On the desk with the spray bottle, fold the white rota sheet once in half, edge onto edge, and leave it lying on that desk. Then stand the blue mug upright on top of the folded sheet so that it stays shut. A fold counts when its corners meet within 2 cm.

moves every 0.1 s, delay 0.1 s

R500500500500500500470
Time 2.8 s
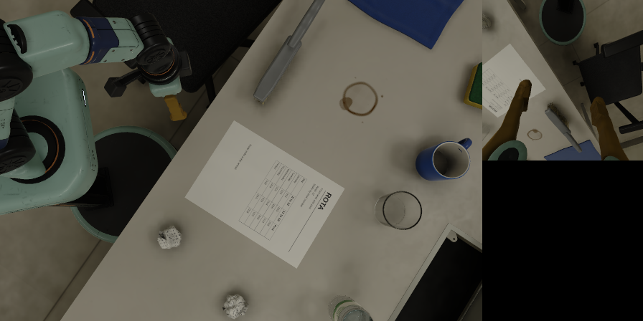C585 R467704304500600500482500598100e433612285

R504500495500498500500
R511499487500494500500
R521498477500489500500
R530497469500485500500
R534497463499482500500
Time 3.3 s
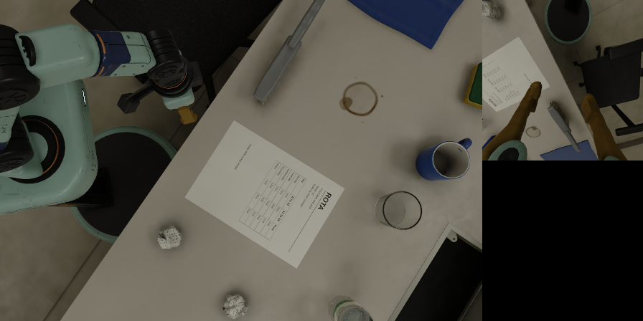C585 R473703297500600501471499596070e435612283

R535498462499481499500
R535498462499481499500
R535497462499482499500
R536497461499482499500
R536497461499481499500
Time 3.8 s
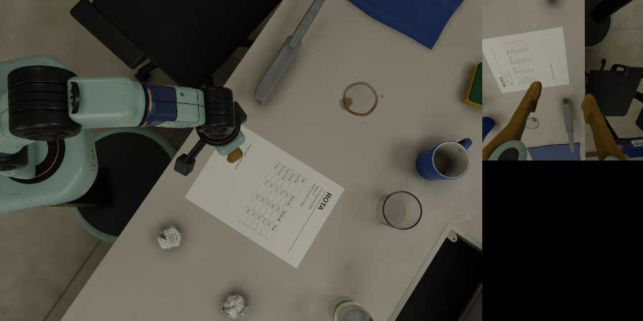C585 R491701277499600501441498581070e445618275

R535497463499481498500
R534497464499482498500
R531498468499485499500
R525499474498488499500
R517499482498492499500
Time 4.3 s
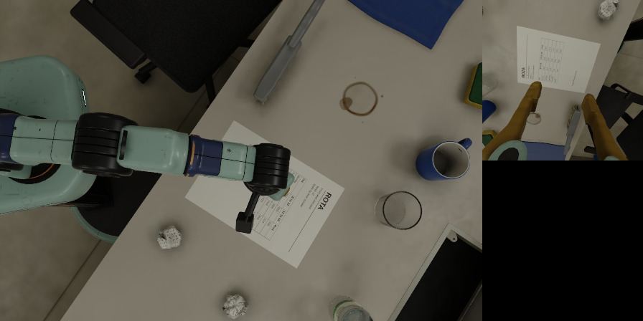C585 R508700259499600501419498559070e457634266

R508499492499496499500
R502500498
hold
hold
R501501500
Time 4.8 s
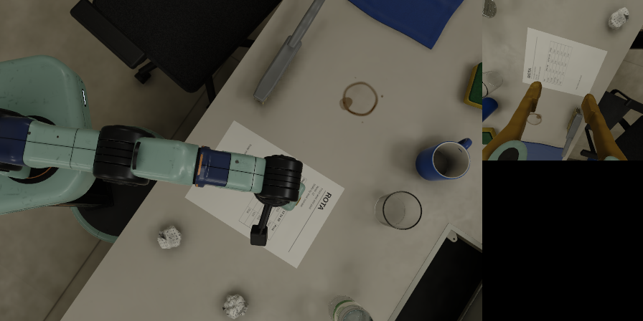C585 R511700256500600500416500554070e461643264

R501504500e500505500
R500509500e500510500
R500515500e500516500
R500520500e500518500
R500525500e500519500
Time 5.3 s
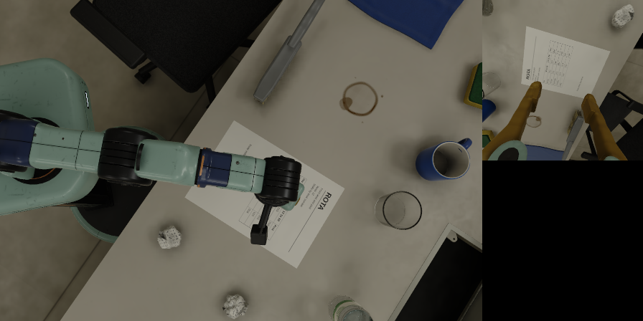C585 R511705256500600500416500554070e461647264

R500525500e500519500
R500522500e500519500
R500518500e500519500
R500518500e500519500
R500519500e500519500
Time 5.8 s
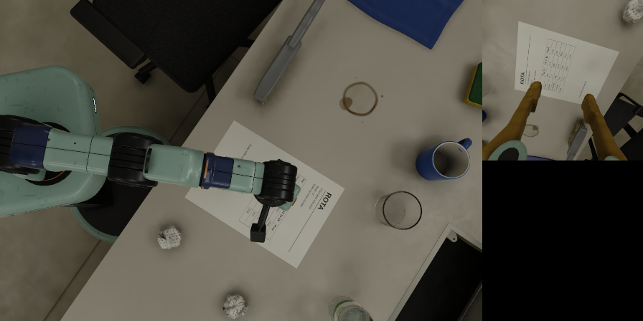C585 R511717256500600500416500554070e461657264

R500519500e500519500
R500518500e500519500
R500520500e500520500
R500519500e500520500
R500520500e500520500
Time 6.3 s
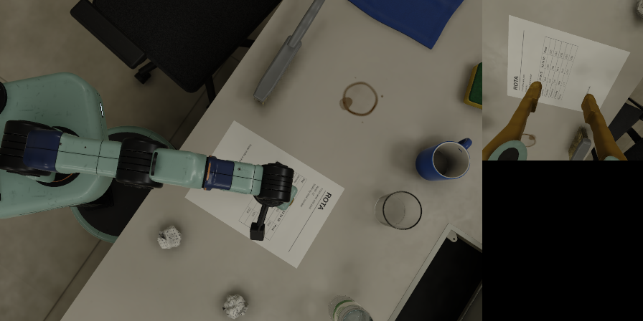C585 R511727256500600500416500554070e461668264

R500520500e500519500
R499519500e500519500
R500520500e500521500
R500521500e500521500
R500521500e500521500
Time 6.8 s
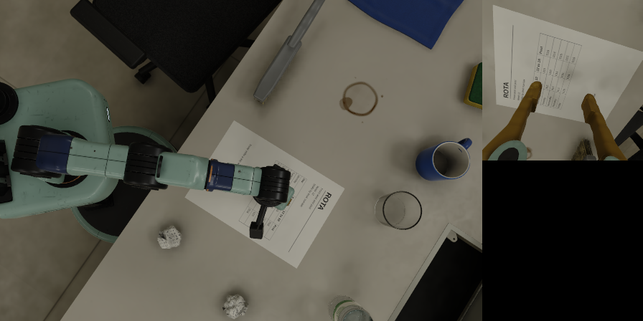C585 R511738256500600500416500554070e461679264

R500520500e500521500
R500518500e500521500
R500513500e500521500
R500507500e500513500
hold
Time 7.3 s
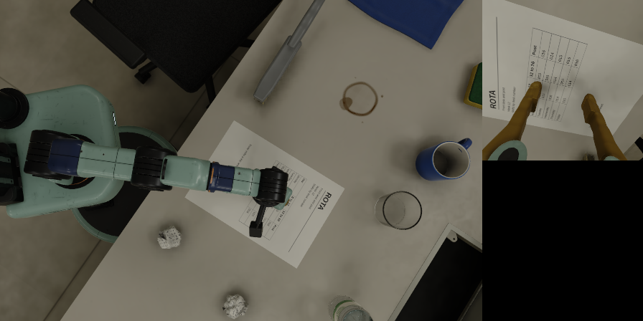C585 R511747256500600500416500554070e461690264

hold
hold
R500503499
R499505499
R499506498
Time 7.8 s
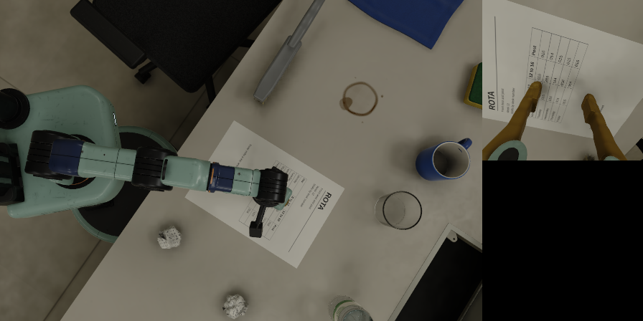C585 R511748256500600500416500554070e461691264

R499506498
R500506499
R500505500
R500500500
hold
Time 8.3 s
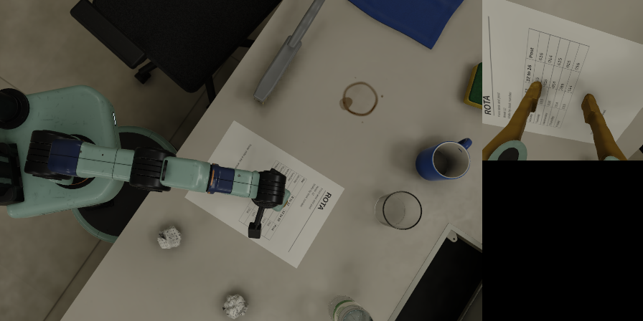C585 R511750255500600500416500554070e461690264

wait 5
R500501500
R500502500500500500492
hold
R500502499500500500490
hold
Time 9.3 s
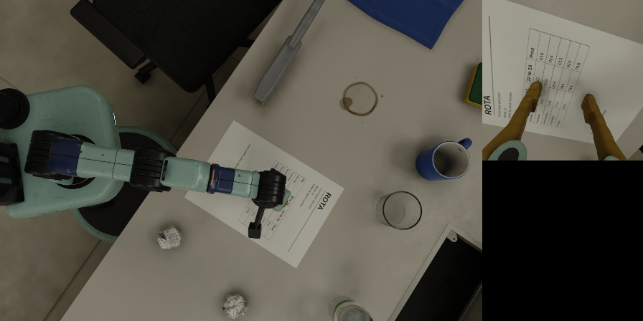C585 R511750255500600500416500554070e461690264

R499503499500500500490
R500503499500500500490
R500503498500500500490
R500503498500500500490
R500503498500500500490
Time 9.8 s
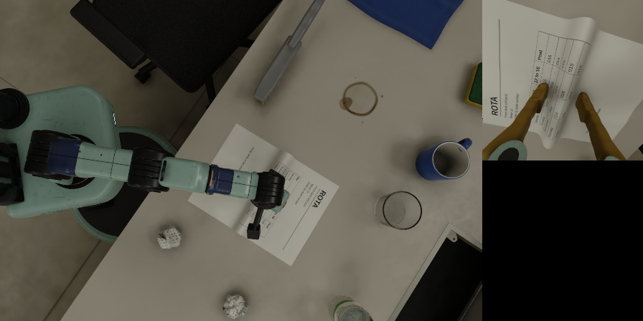C585 R510750255500600500416500554044e460689264

R500503498500500500490
R500503498500500501490
R500503498500500501490
R500502498500500500490
R499502499500500500490
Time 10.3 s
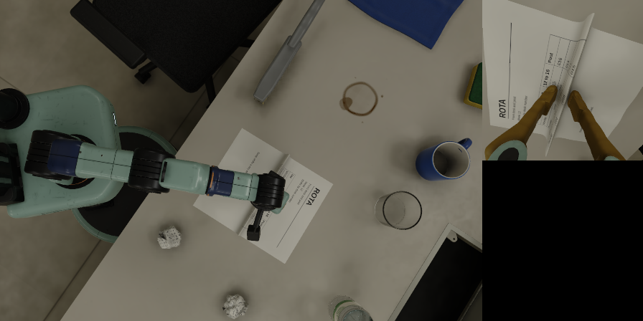C585 R510750254500600500416500554019e460689263

R499502499500500500491
R499501499500500500495
R500501499500500500495
hold
hold
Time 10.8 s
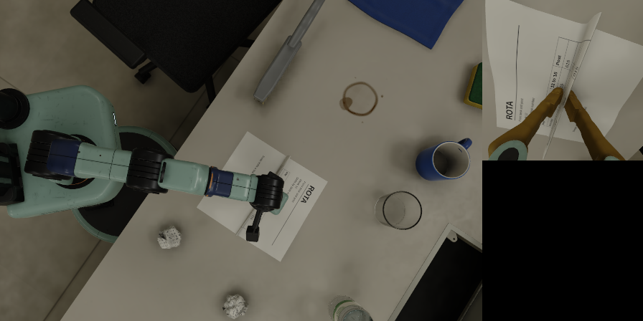C585 R510750254500600500416500554002e460688263

R499491500499500499500
R498479500498499497500
R498467500497499495500
R498460500496498494500
R497456500496498494500
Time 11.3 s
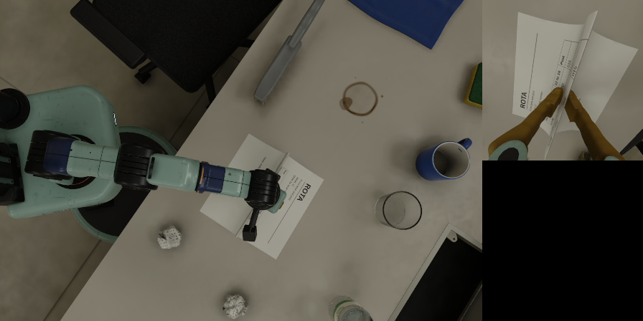C585 R509740254506600497415507553001e457681264

R498457500496498493500
R501460500495495492500
R504465501494491491500
R508474501494489490500
R510483501495487489500
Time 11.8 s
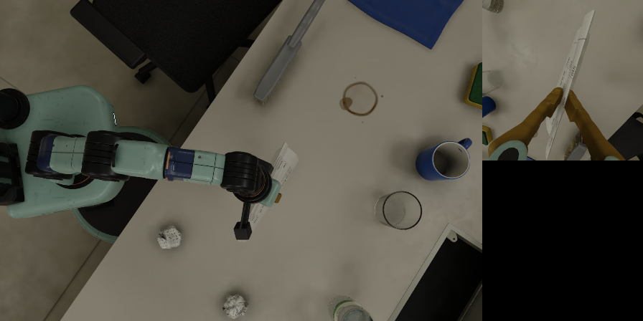C585 R510719254522597489413524543001e448668267

R512489501496487488500
R513492500496488487500
R513494500496489485500
R513495500496491484500
R513497500496494483500
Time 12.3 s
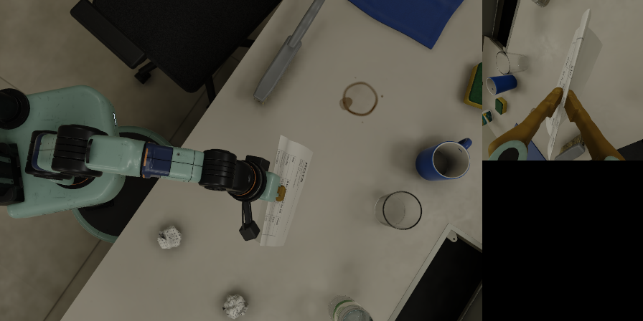C585 R516714254547588489415548521001e439661268

R513499500496496483500
R513500499497497482500
R513501499497498481500
R513502499497499481500
R513502500497499482500
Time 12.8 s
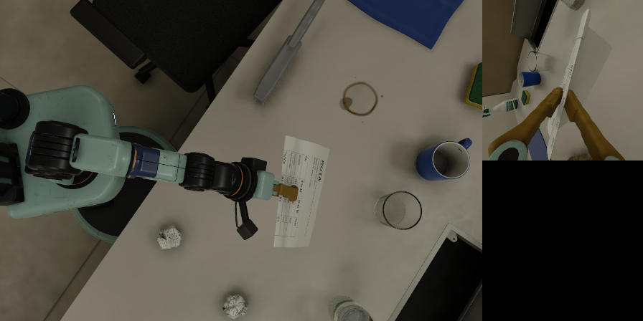C585 R523714254573567487434574512001e433658269

R512502498497499482500
R512502497497500481500
R512505497497501481500
R512509499497500482500
R508518499497500485500
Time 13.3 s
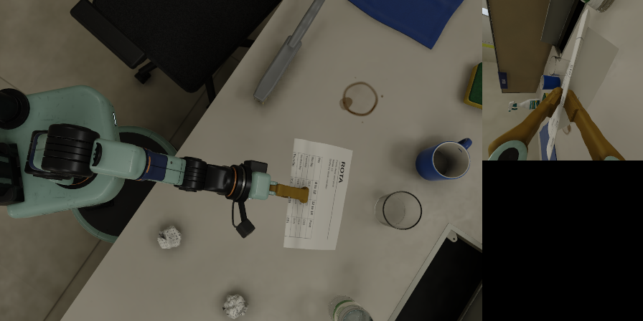C585 R530716253591539485461592507001e437660268

R502528500498500489500
R494533501
R486534502501500502500
R480533503502500509500
R477530503502500513500
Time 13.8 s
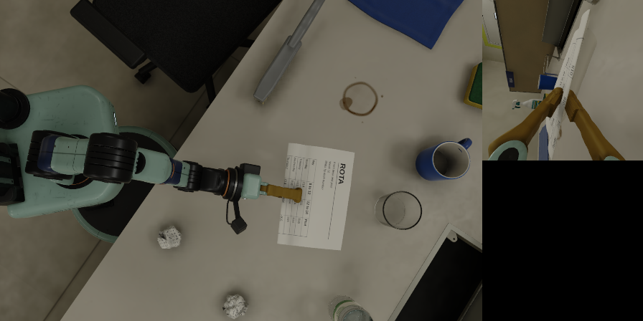C585 R527732253594530484470595505001e448669266

R479523503502500516500
R483517503503500518500
R487512502503500519500
R489509502503500518500
R492506501502500515500
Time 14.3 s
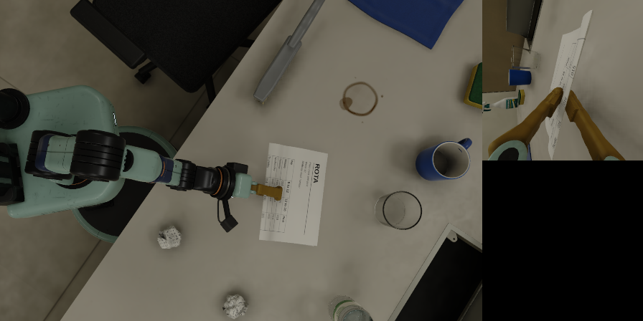C585 R518742255581557486443582509001e445665267

R494504501502500512500
hold
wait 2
R500500500500500500538
hold
hold
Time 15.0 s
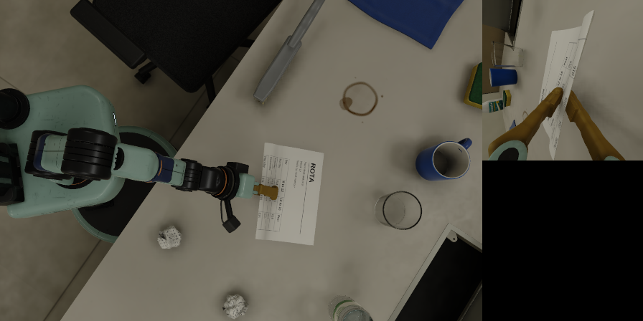C585 R516744255572568488433573511001e442663267

hold
hold
hold
R500500500500500501500
R500501500501500507500
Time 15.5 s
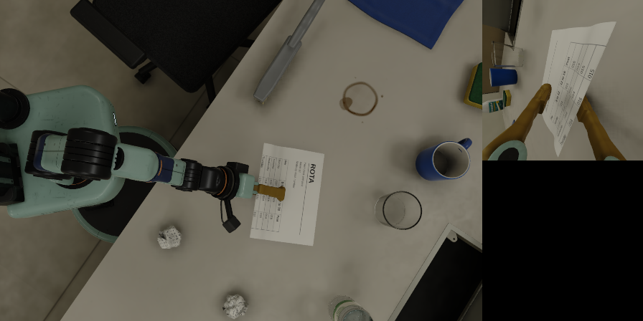C585 R516744255572568488433573511040e442663267

R501502500502499514500
R500502500503500517500
R497502500503500518500
R493502501503500519500
R490503502503500519500
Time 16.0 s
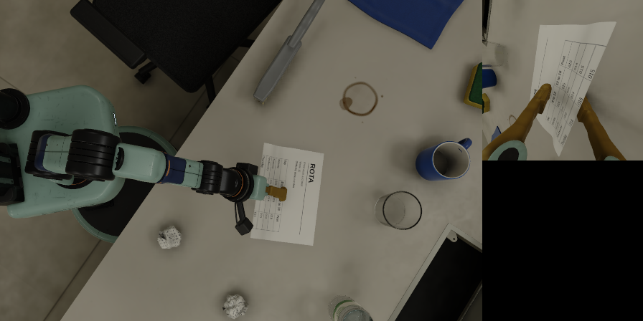C585 R515745255551585492416552514040e443664267

R487503502503500519500
R486504502503500519500
R487505502503500519500
R488506502503500519500
R490507502503500517500
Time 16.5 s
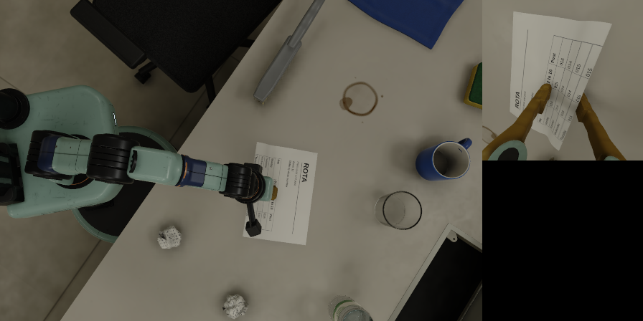C585 R509747256519598497403519516040e449670266

R492508501503500515500
R495507500502500512500
R497505500501500508530
R499503501501500504500
hold
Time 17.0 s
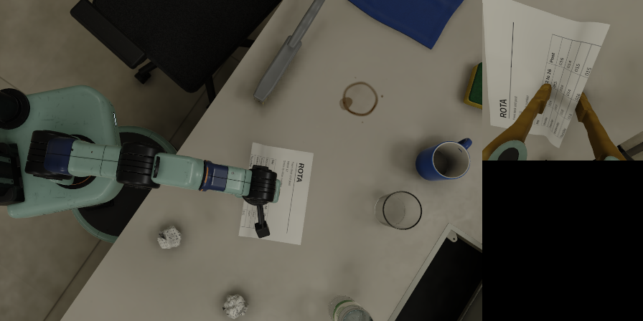C585 R506750257497600501401497516040e457681265

hold
hold
hold
hold
hold
R501492499498500495500
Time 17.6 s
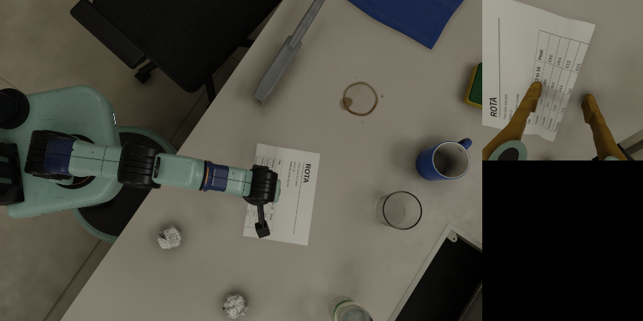C585 R505750257497600501401497516069e458682265

R503482499497500488500
R504476501496498480500
R506476502496495476500
R507481503495493475500
R509486504494492475500
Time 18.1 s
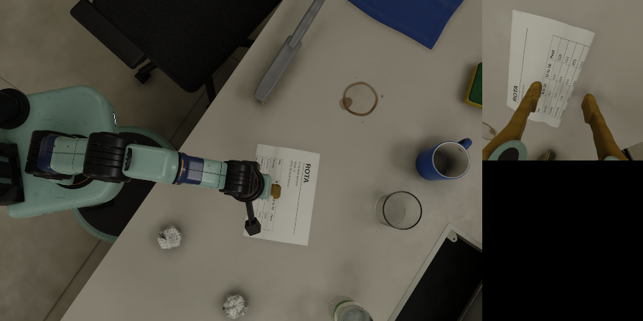C585 R507741257523597496404524512070e446667267

R510490504493491475500
R509491504492491476500
R508491506493491478500
R507492507493491480500
R506493508491490482500
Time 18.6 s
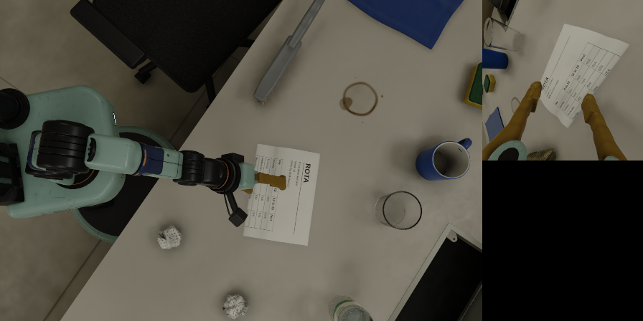C585 R512735259564577492423563492070e435658269

R506493512488487483500
R504494517486483486500
R502496520485481489500
R501497520485480491500
R500498520484479492500
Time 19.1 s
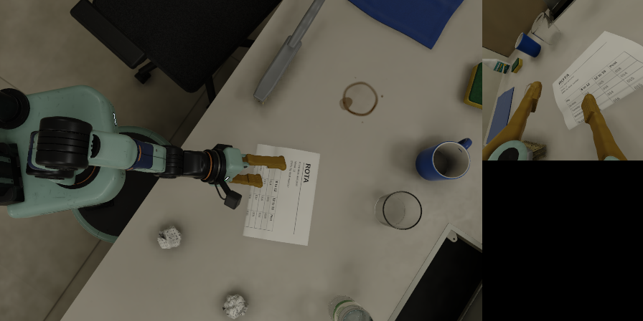C585 R514732267584555497449576459070e435658271

R500498520484479492500
R500498520485479491500
R499499520486479491500
R499499520486478490500
R499498519487478490500
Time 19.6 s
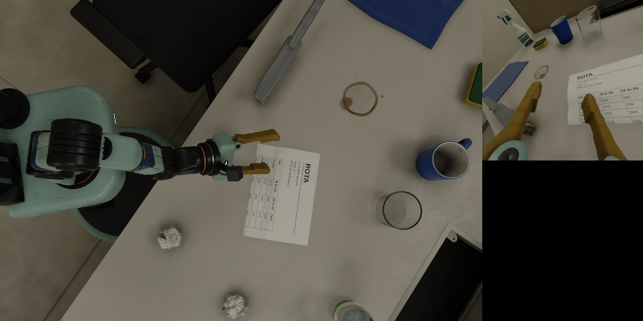C585 R514731277589543516483564425070e438660270

R499498518488478489500
R499499518488478489500
R498500518488478489500
R496500517489478488500
R493500516490478488500
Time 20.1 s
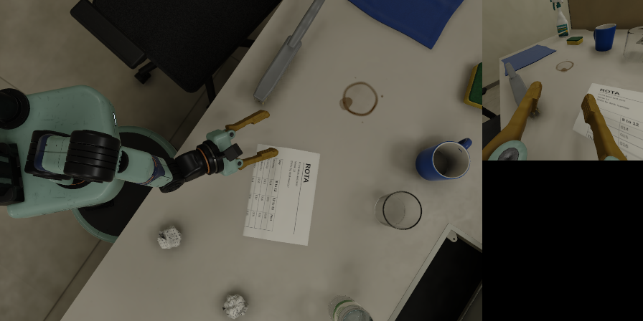C585 R514730287584532543527543414070e443665266

R491502515491478488500
R490503514491478487500
R489504514492478487500
R487505513492477487500
R486505511494479488500
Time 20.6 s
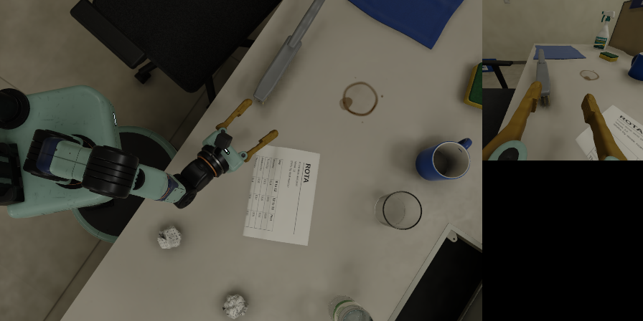C585 R509731296568524569567517428070e449671261

R488504509495484490500
R492503506497490493500
R497501503499495497500
hold
R500500500
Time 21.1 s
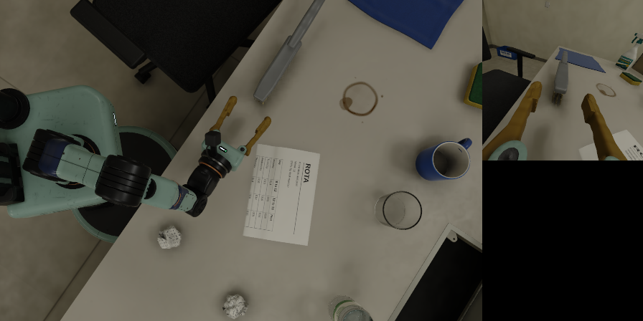C585 R504733300552520583584500447070e452675258

hold
R501501502
R504502507
R507505512
R510509516
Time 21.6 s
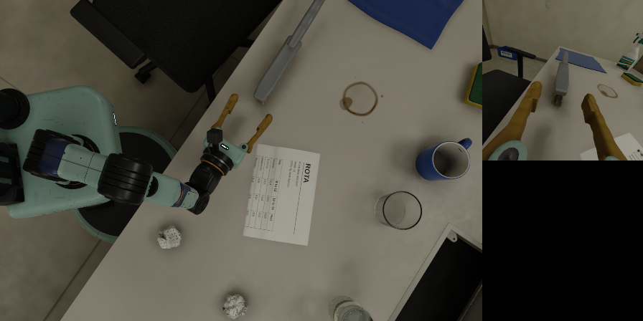C585 R505734302552520583585500447070e452676259

R511510518
R511508517
R510505515
R509503514
R508502512
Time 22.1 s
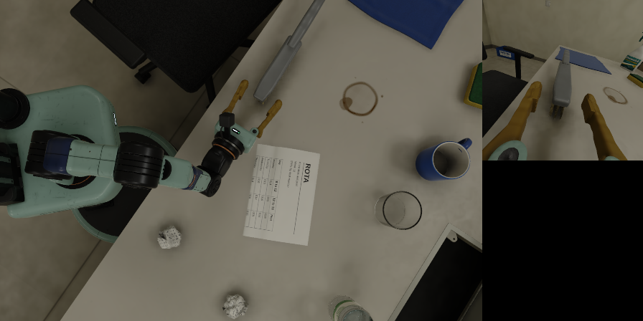C585 R511738310552520583585500447070e457680265

R506501510
R504500506
hold
R500500500
R500500500500500500460
R500500500500500500460
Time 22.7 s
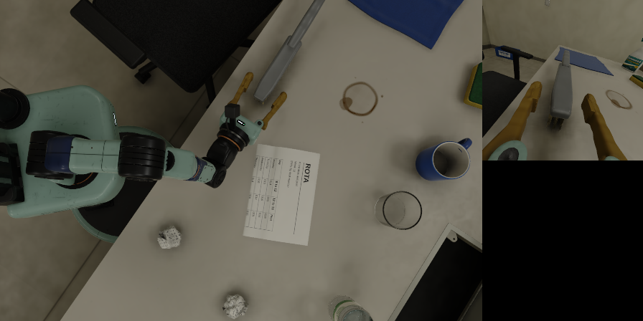C585 R513738314552521583585500447070e458681268

R500500500500500500460
hold
hold
R500500500500500500460
R500500500500500500465
hold
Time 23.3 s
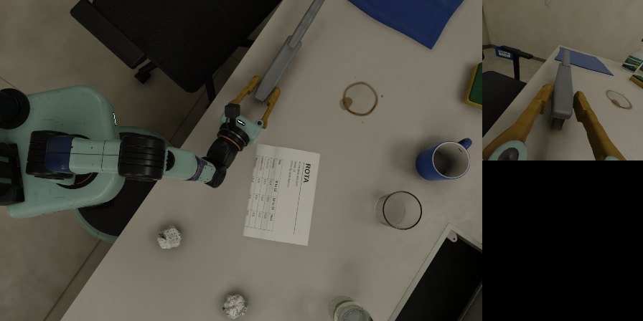C585 R513738314552521583585500447035e458681268

hold
hold
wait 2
R501485500501500499500
R503470499502501499500
R511460496503506498500
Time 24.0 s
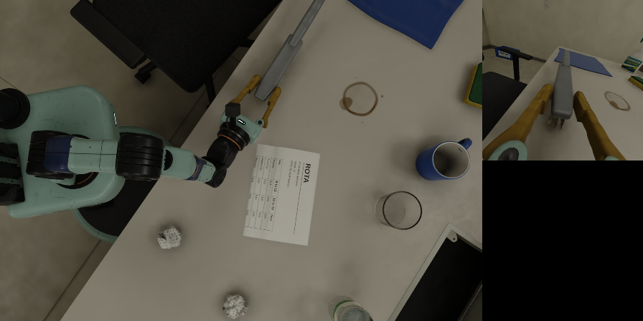C585 R513734314553520583584500446035e457680268

R521459492503511497500
R533470488502517497500
R540484483502521498500
R540492479502523499500
R538494475502523500500
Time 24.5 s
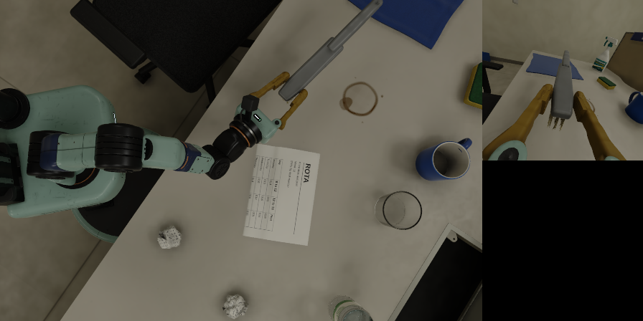C585 R529720308574517565566500425035e451672271

R533495474505522502500
R528496474508521504500
R524497474510521504500
R521498473511521503500
R517499473512520502500
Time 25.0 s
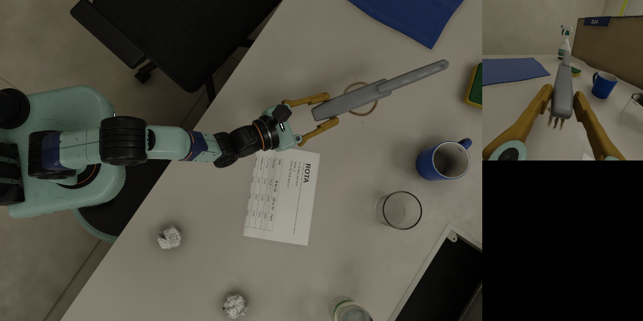C585 R545717295593516533531513406035e452673274

R514500472512520501500
R511500472512520500500
R507502473512520500500
R503503472512520499500
R501503473512519498500
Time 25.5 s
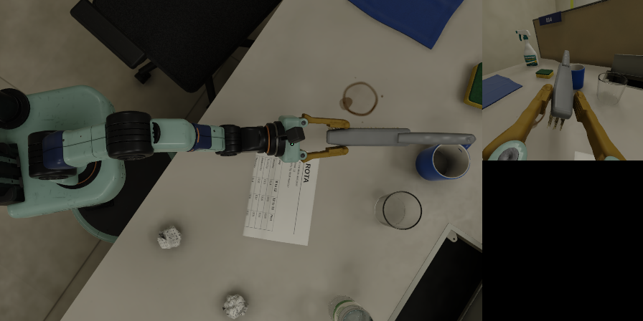C585 R551718280599515501495535407035e454675276

R499503478510516498500
R498503483507512499500
R498501491503507499500
R499500497
hold
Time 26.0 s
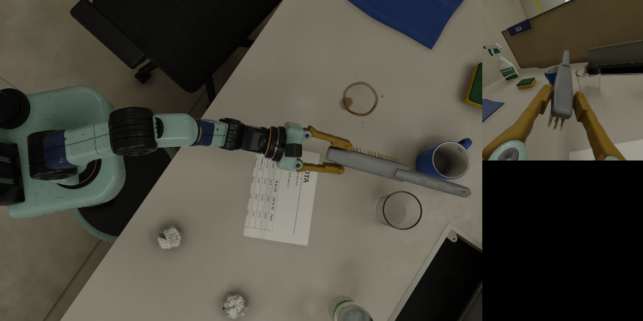C585 R550719271597514481476548415035e455677278

hold
R500504501500500500500
R500511502501500501500
R501518503501500503500
R501523503501500503500
R500525502501499503500
